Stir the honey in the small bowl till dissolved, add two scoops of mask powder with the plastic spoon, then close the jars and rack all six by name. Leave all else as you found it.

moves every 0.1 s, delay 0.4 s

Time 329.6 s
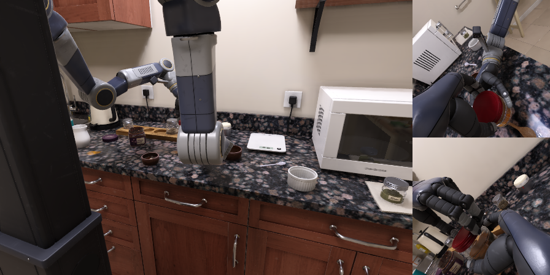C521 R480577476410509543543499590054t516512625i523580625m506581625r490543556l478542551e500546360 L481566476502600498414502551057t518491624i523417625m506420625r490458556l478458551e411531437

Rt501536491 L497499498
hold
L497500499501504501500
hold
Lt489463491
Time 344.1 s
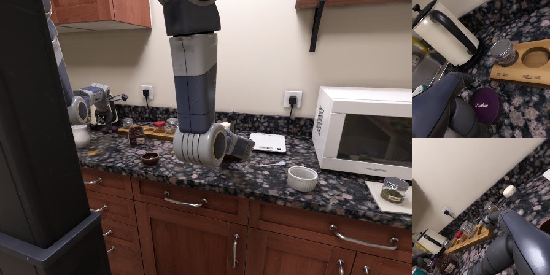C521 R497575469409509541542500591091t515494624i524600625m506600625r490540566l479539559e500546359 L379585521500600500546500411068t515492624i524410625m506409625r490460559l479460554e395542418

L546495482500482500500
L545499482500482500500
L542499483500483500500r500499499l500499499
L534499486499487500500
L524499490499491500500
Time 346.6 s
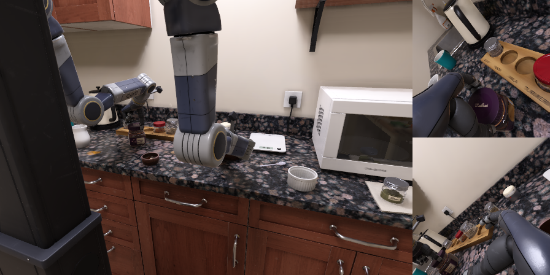C521 R497575469409509541542500591091t515494624i524600625m506600625r490540566l479539559e500546359 L417581507499600501582501443068t515492624i524410625m506409625r490458556l478458551e406541420

hold
L499500500
hold
L499502500
L500504500
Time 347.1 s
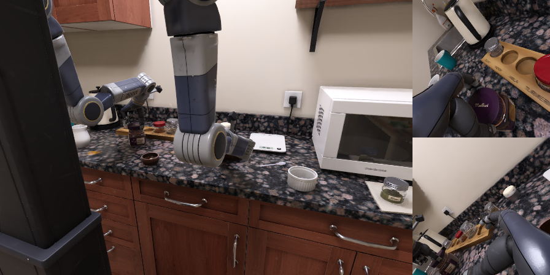C521 R497575469409509541542500591091t515494624i524600625m506600625r490540566l479539559e500546359 L416580507499600501582501443068t515493624i524410625m506410625r490457556l478458551e406541419

L500505499
L500506499
L500507499
L499507499
hold
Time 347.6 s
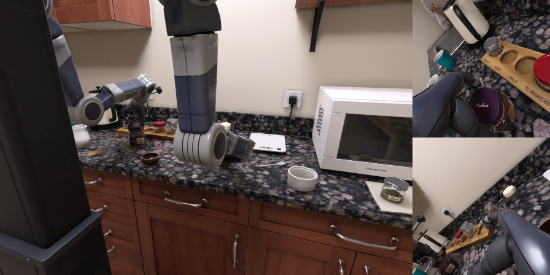C521 R497575469409509541542500591091t515494624i524600625m506600625r490540566l479539559e500546359 L416582507499600501582501443068t515493624i524410625m506410625r490457555l478458551e406541419

hold
L499501498500508500500
L499501498500518500500
L498501498500528500500t501461492
L498501497500536501500
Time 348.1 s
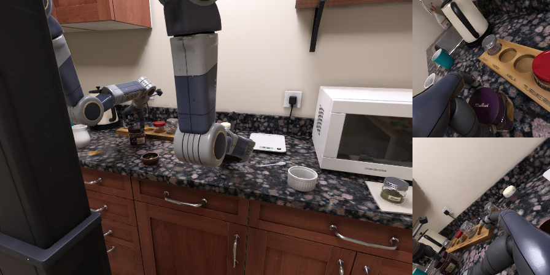C521 R497575469409509541542500591091t515494624i524600625m506600625r490540566l479539559e500546359 L416584507499600501582501443068t515493624i524410625m506410625r490457555l478458551e406541419

L498501497500542501500
L498501498500545500500
L498501499500545500500
L498501499501543500500
L499501499501543500500e491500503
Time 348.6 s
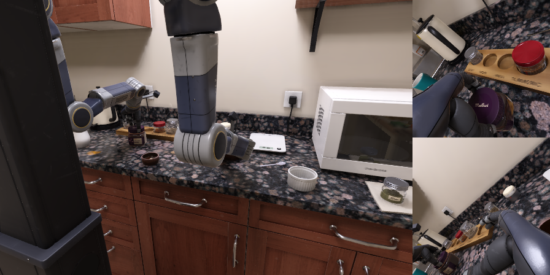C521 R497575469409509541542500591091t515494624i524600625m506600625r490540566l479539559e500546359 L416584507500600501540501408068t515493624i524410625m506410625r490457555l478458551e399544409

L499501499500544500500
L499501499500545500500
L500501500500546499500
L500502500500547499500
L499502499500547500500
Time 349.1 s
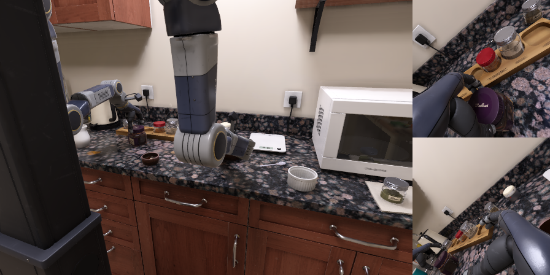C521 R497575469409509541542500591091t515494624i524600625m506600625r490540566l479539559e500546359 L416584507500600501461501408068t515493624i524410625m506410625r490457555l478458551e395545408

L499502499500545500500
L499502499500541500500
L499502499500533500500
L499502499500526500500
L499502499500517500500
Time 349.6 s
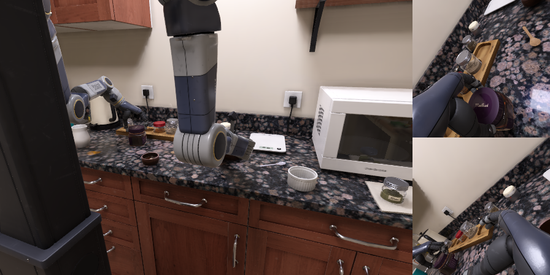C521 R497575469409509541542500591091t515494624i524600625m506600625r490540566l479539559e500546359 L416584508501600500405501468068t515493624i524410625m506410625r490457555l478458551e389538427

hold
hold
L500498498
L500495498
L500493499
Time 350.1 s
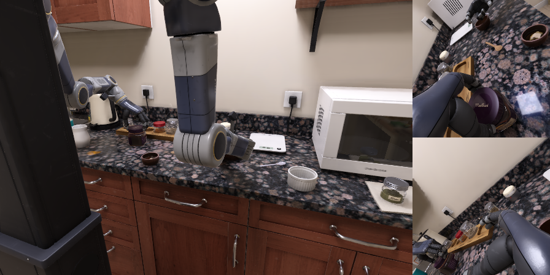C521 R497575469409509541542500591091t515494624i524600625m506600625r490540566l479539559e500546359 L416584508501600500400501507068t515493624i524410625m506410625r490457555l478458551e387531438

L500491500
hold
hold
hold
hold
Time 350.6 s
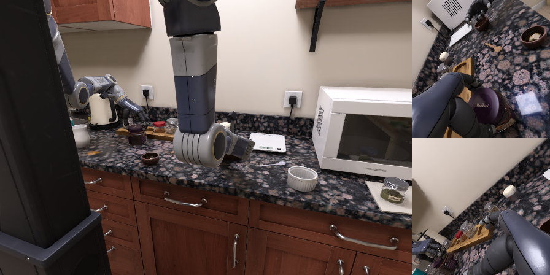C521 R497575469409509541542500591091t515494624i524600625m506600625r490540566l479539559e499546359 L416582508501600500400501508068t514492624i524410625m506410625r490457555l478458551e387531438

Rt500497499i500504500m500504500 L500488498500499500500
Rt500494498i500505499m500506500 L503477497500496500500
Rt500495499i500504499 L515476492500487500500
Rm500503500 L527480487500478500500
L533484485500473500500
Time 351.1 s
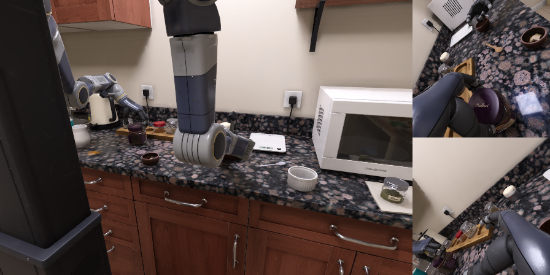C521 R497575469409509541542500591091t515494624i524600625m506600625r490540566l479539559e499546359 L416581508501600500400501508068t514492624i524410625m506410625r490457555l478458551e387531438

Ri500501500 L533487487500472500500
L532489488500472499500t504462492m501518498
L531489489500472499500
L532490489500472500500
L533490489500471500500
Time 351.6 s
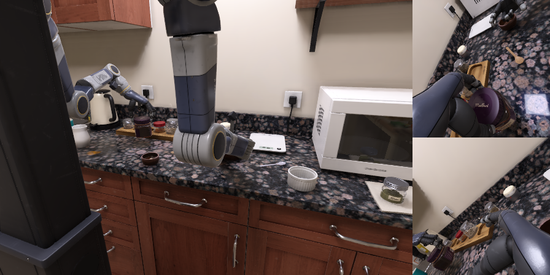C521 R497575469409509541542500591096t515488623i524606624m506606625r490540566l479539559e499546359 L429571503501600500405501468068t514492624i524410625m506410625r490457555l478458551e393539425

L533489488500471500500
L532488488500472500500
L532488488501472500500
L532489488501471500500
L532490489500471500500
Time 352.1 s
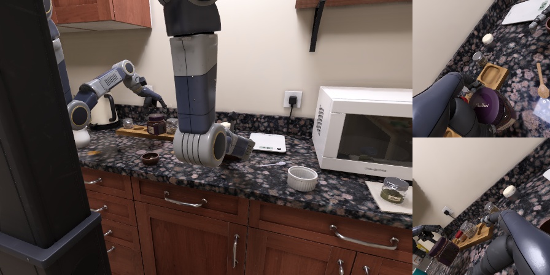C521 R497575469409509541542500591096t515488623i524606624m506606625r490540566l479539559e500546359 L446566497500600500435501424068t515492624i525410625m507410625r490457555l478458551e398543414

R499499499500501500500 L532492489500472500500
R497496499500507500500 L531492488500472499500
R494493499500515500500 L529490487500471499500
R491491499500521500500 L529488488500471500500
R489489499500524500500e461494477 L530488489500472500500
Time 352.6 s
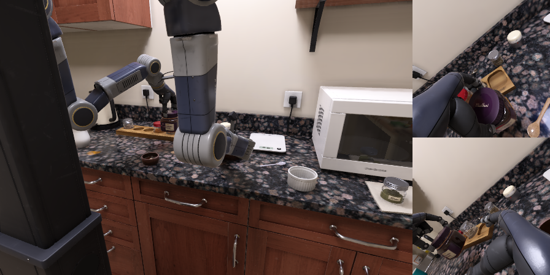C521 R497575469410509542542500591096t515488623i524606624m506606625r490540566l479539559e499546359 L464561491500600501482501402068t515492624i525410625m507410625r490457555l478458551e406542417

R488488501501525500500e460491480 L526491490500477500500
R487488504501525500500 L520494492500482500500
R485493510500520500500 L511497495500490500500
R484496518500514500500 Lt505462493i497521499
R484499522500507500500
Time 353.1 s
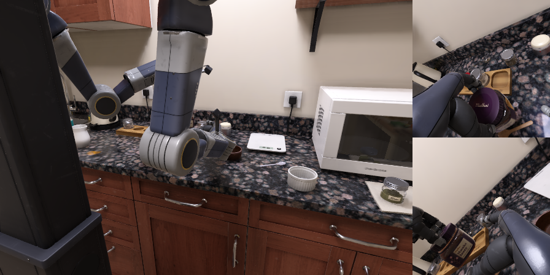C521 R494570471432509572573499569096t515488623i524606624m506606625r490540566l479539559e481543348 L480556486499600501532501405068t515492624i525410625m507410625r490457555l478458551e424533425

R485500521
R488501517
R491501513
R495500506 Lt502462492
hold
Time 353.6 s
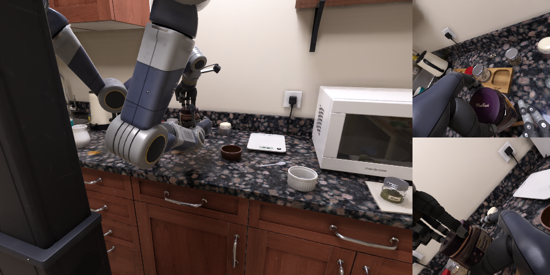C521 R487568481449509586586500551096t515488623i524606624m506606625r490540566l479539559e468541354 L483556485499600501541501409068t517493624i524410625m507410625r490457555l478458551e428531426

R498499499500500500500
Rr499500501 Lt500462493
Rt500504501i500496501m500495500
Rt500511501i500488501m500488500r500500501
Rt500511501i500487501m500488500
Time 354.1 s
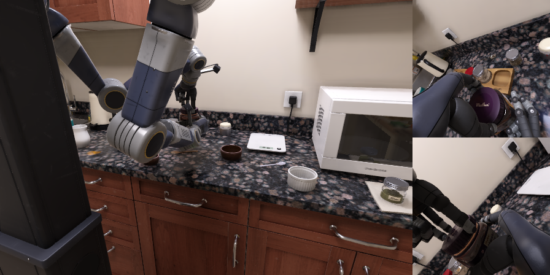C521 R485569484449509586586500551096t515488623i524606624m506606625r490540565l479539559e467540358 L483556485499600502541502409068t518492625i524409625m506410625r490457555l478458551e428531426

Rt500512500i500489500m500488500
Rt500511500i500489500m500488500 Lt500462492
Rt500499500i500489500m500488500
Rt500503500i500501500m501500500
Rt500519500i500496500m500496499r500501499l500500499
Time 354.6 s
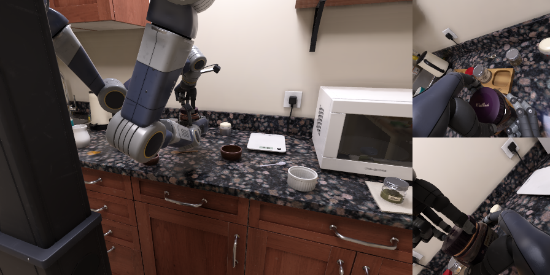C521 R485569485450509586586500551077t515500624i524592626m506593625r490540565l479539559e467540358 L483556485499600502541502409068t517492625i524409625m506409625r490457555l478458551e428531426

Rt501535498i499491500m500491499r500500497l500500497
Rt502543494i499483499m499484497r500500497l501500497
Rt502541494r500500497 L500499497499502499500
Ri499481499m500482497r500500497l501501498 L499499498499510500500
Rl500500498 L499499498499520500500
